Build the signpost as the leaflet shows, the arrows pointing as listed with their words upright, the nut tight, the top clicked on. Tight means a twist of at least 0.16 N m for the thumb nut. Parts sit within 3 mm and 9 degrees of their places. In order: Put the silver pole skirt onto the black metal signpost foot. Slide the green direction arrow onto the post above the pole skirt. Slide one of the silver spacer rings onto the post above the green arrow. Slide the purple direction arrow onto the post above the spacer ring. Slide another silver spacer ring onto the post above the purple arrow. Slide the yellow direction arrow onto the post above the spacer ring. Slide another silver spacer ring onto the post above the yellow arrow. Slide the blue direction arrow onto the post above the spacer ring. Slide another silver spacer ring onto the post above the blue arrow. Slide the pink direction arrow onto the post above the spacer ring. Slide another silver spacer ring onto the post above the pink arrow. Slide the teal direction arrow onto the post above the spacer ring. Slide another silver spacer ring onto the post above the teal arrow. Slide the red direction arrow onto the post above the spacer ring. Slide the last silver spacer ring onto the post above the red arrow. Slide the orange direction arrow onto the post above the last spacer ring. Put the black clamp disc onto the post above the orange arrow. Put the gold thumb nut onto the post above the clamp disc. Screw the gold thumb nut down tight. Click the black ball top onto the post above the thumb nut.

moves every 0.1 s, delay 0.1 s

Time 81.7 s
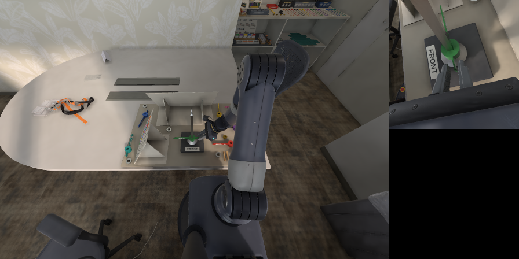C556 R510674350435576500500500600018e546549322 E500556

R530476497500503501500
R537477493500506501500
R541484488500510502500
R541492483499514502506
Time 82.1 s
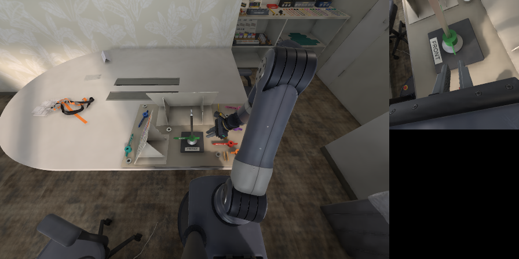C556 R525665347434575506509499600018e555542313 E500556

R541497481500516503500
R539501481500516503508
R537503481500516503500
R537504481501517503505
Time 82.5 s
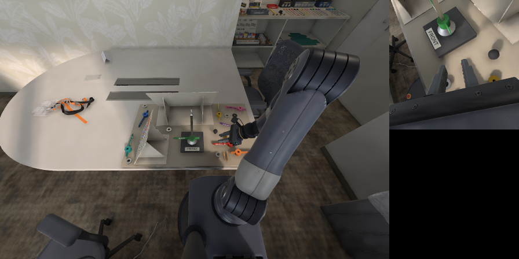C556 R542665339434572522533501594030e568541305 E500556

R537504481501517503500
R537504482501516502506
R537503482501517502500
R537503482502517502506
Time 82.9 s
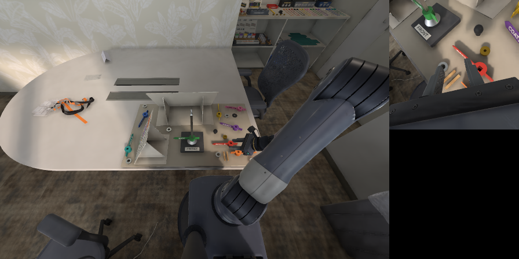C556 R558666331439568541556501583041e582543296 E500556

R538503481502516502500
R539505481501516502506
R540509481501516502500
R539513481502514501500
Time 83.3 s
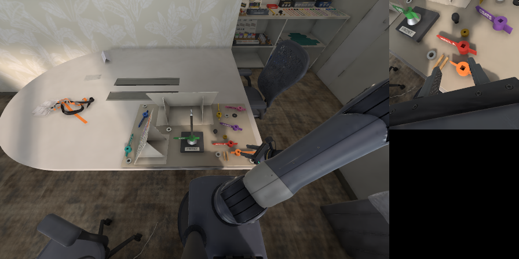C556 R575668322449565556575501567053e595547284 E500556

R534517484501509500500
R526519488500505500500
R519519491
R514517493500501500505
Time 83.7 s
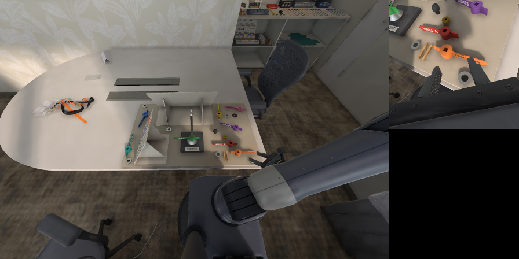C556 R587676317454564562581501559053e606555278 E500556

R509512495500500499500
R505508497
R502504498500500500497
hold
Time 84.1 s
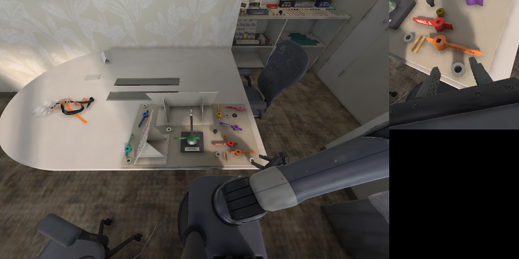C556 R590680315454564562581500559055e609559277 E500556

R500500500
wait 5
R499500501
hold
hold
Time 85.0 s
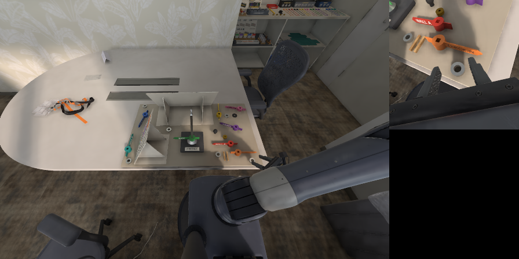C556 R590680315454564562581500559055e609559277 E500556

hold
R499501500500500500497
R498503501
R498504502
R499505502
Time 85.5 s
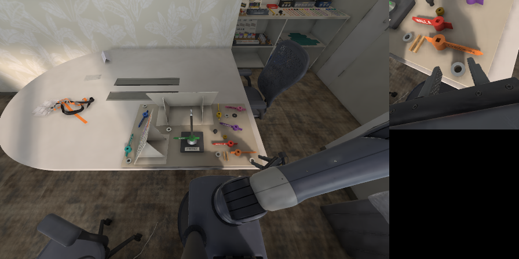C556 R590682316454564562581500559052e610560277 E500556

R498505501499500499495
R498505501
R498505502500500500500
R498505502
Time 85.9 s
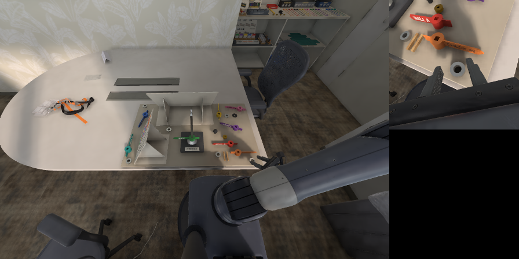C556 R589684316455564562581500559047e611562279 E500556

R498505502
R498505502
R498505502
R499505501
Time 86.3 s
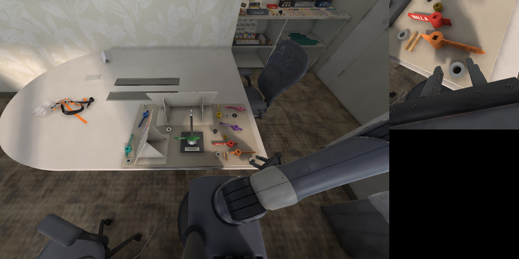C556 R588686317454564562581500559047e612564280 E500556

R499505501
R498505502
R498505502
R499504502500500499500
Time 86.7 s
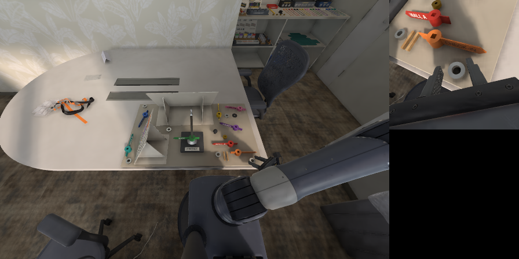C556 R588689318455564562581500559047e614566281 E500556

hold
R499500500
hold
hold
R500500500500500500460
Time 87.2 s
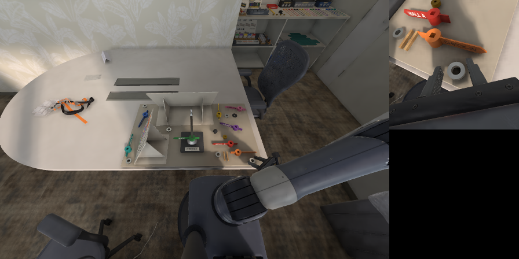C556 R588689318455565562581500559047e614567282 E500556

R500500500500500500460
R500500500500500500460
R499500500500500500466
hold
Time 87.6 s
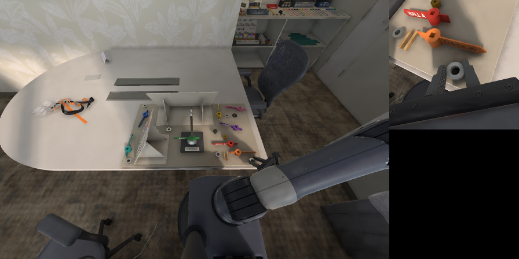C556 R588689318455565562581500559032e614567282 E500556

hold
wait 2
R499493500
R499484500
R500475500
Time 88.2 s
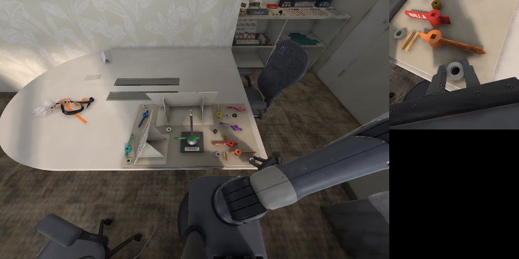C556 R588686318455565562581500559032e612564281 E500556

R500469500
R499461500
R497455500500499500500
R493454503500497500500
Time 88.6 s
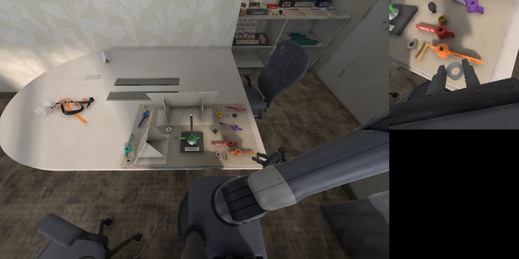C556 R588670318455565561581500559032e599548278 E500556

R487455506500495501500
R481457509500493501500
R476461512501491500500
R472465514501490500500
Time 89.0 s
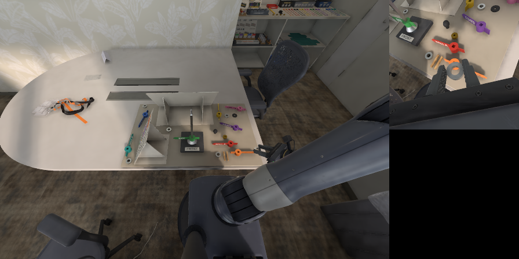C556 R580651322449565556574500567032e581535276 E500556

R468467516500488501500
R466469517500487501500
R466471517501487501500
R466470517501487501500
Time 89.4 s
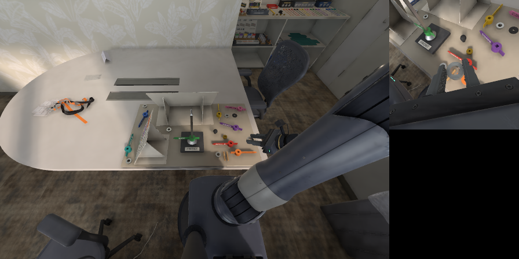C556 R566638329439565546560500580032e564528276 E500556

R467470516500488500500
R466470516500488500500
R466470516501487501500
R466470517501487501500
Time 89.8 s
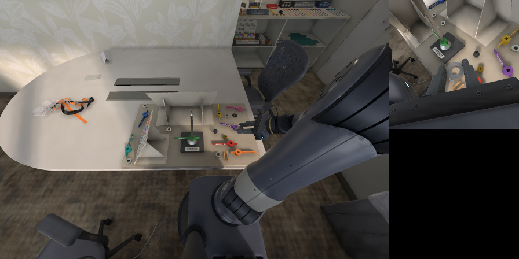C556 R551625336432565534544500590032e552525273 E500556

R466470517501488501500
R467470516500488501500
R467471516500488501500
R465473516501488501500
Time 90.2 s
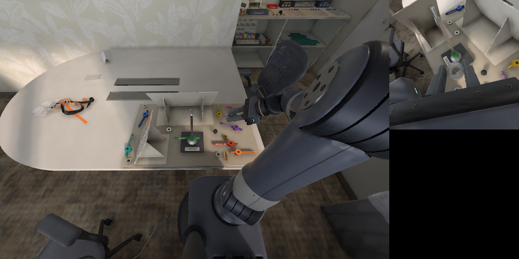C556 R536612343427565520527500596032e546524272 E500556

R463476514501488501500
R459479512500489501500
R457484509500491501500
R455490506501492501500
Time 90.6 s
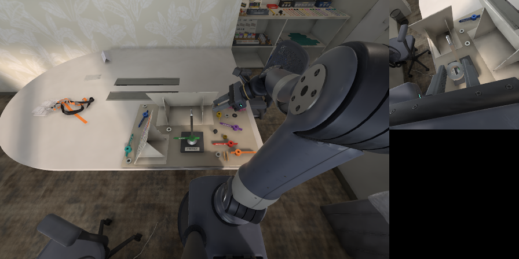C556 R519603348424565508511500599032e543524273 E500556

R455496504501493500500
R459500502500495500500
R466502501500497501500
R475506501500498501500
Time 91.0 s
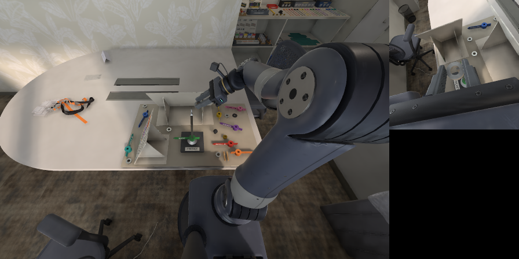C556 R501602350424565502502500600032e541524274 E500556

R484510501
R492511501
R499509500
R501506499
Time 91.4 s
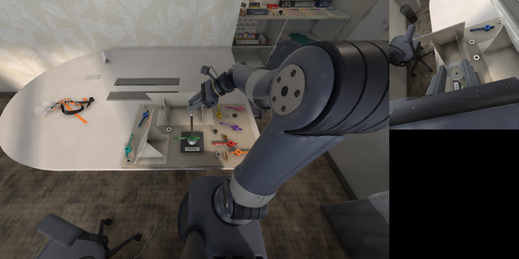C556 R496607350424565501501500600032e540525277 E500556

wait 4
R501499500
hold
R502499499500499500500
hold
